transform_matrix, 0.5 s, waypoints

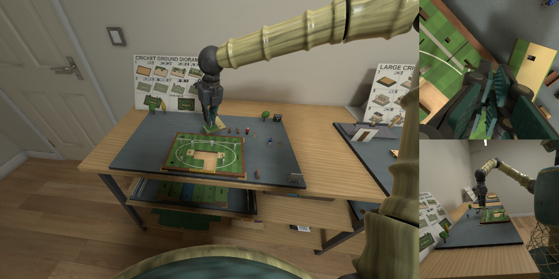R 685 -78 125, 5 3 -100, 30 -95 -1, 6. Base. Head -7 42. Camera 133 -11 510, 74 -9 -67, -12 -99 0
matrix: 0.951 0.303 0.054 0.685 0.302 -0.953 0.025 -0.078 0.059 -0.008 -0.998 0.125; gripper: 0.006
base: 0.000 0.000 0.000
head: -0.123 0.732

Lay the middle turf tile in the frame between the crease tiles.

matrix: 0.420 0.901 0.111 0.558 0.901 -0.429 0.069 -0.049 0.109 0.071 -0.991 0.136; gripper: 0.000
head: -0.121 0.733
